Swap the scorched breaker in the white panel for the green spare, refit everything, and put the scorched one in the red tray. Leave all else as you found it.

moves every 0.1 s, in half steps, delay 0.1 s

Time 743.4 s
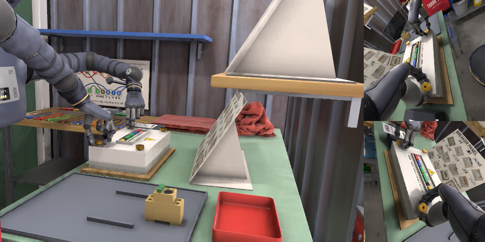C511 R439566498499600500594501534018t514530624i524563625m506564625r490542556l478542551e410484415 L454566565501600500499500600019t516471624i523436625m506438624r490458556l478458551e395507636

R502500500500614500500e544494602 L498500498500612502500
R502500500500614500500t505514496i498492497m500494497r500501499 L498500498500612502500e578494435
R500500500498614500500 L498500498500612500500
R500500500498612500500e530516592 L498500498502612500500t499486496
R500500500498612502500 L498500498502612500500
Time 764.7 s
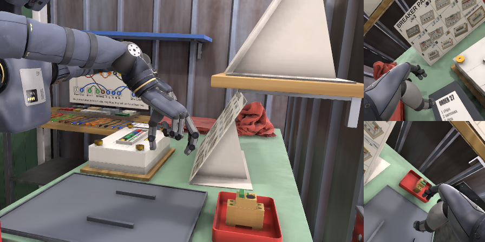C511 R498548428500600500598500481067t515506624i524588625m507588625r490540566l479539560e409491384 L484552592500600500402500522060t515491624i524416626m506416625r490460566l479461559e394511644

hold
hold
hold
hold
hold
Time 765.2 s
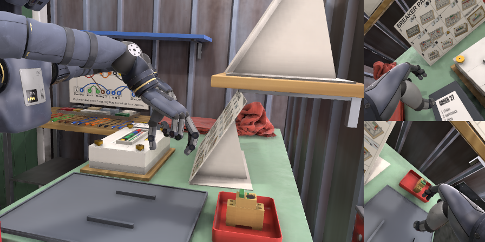C511 R498548428500600500598500481067t515506624i524588625m507588625r490540566l479539560e409491384 L484552592500600500402500522060t515491624i524416626m506416625r490460566l479461559e394511644

R500500500
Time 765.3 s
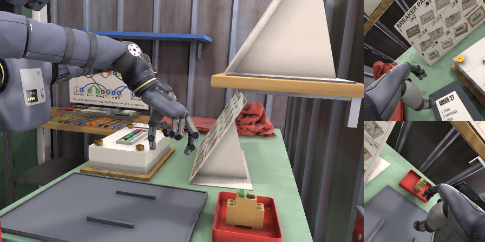C511 R498548428500600500598500481067t515506624i524588625m507588625r490540566l479539560e409491384 L484552592500600500402500522060t515491624i524416626m506416625r490460566l479461559e394511644

done
